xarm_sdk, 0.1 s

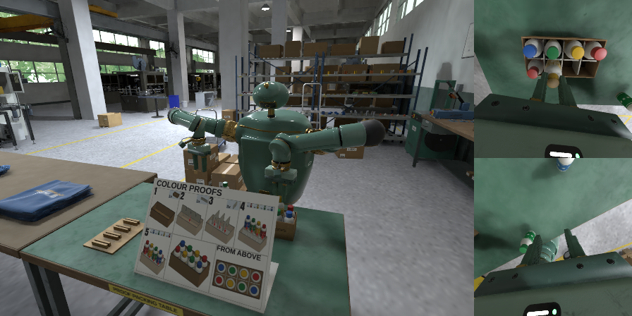R 369 -238 1020, 0 0 -100, -11 -99 0, 45. L 399 182 985, 0 0 -100, 2 -100 0, 22. Base. Camera 1215 505 1432, -80 -51 -31, -53 85 -1
right.set_servo_cartesian([368.8, -238.5, 1020.0, 179.8, 0.2, -6.1])
right.set_gripper_position(344)
left.set_servo_cartesian([399.1, 181.8, 985.2, -180.0, 0.2, 1.0])
left.set_gripper_position(167)
base.move(0.0, 0.0, 0.0)

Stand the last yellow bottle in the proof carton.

right.set_servo_cartesian([368.9, -238.6, 1019.9, 179.8, 0.2, -6.1])
left.set_servo_cartesian([398.6, 181.6, 979.8, -180.0, 0.1, 1.0])
left.set_gripper_position(129)
base.move(0.0, 0.1, 0.0)
